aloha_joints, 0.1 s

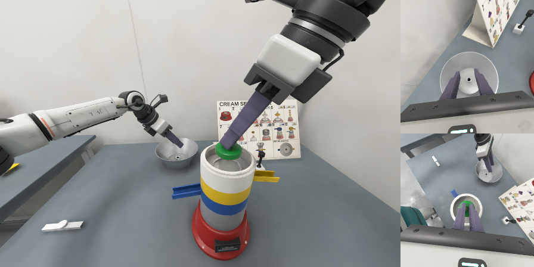R joints 137 42 -91 110 -56 81 22, 388 -75 1077, 29 35 -89, 77 -64 0, 12. L joints 100 24 -95 61 -72 59 -16, 684 75 893, 37 -44 -82, -77 -64 0, 44. Torso joints 212. Base. Camera 161 -5 1209, 89 -5 -46, -5 -100 0
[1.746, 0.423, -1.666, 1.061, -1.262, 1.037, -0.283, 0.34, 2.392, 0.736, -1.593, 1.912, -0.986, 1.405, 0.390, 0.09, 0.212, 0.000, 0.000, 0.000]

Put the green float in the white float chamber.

[1.724, 0.427, -1.672, 1.071, -1.273, 1.013, -0.282, 0.34, 2.370, 0.750, -1.604, 1.952, -1.013, 1.376, 0.403, 0.00, 0.211, 0.000, 0.000, 0.000]
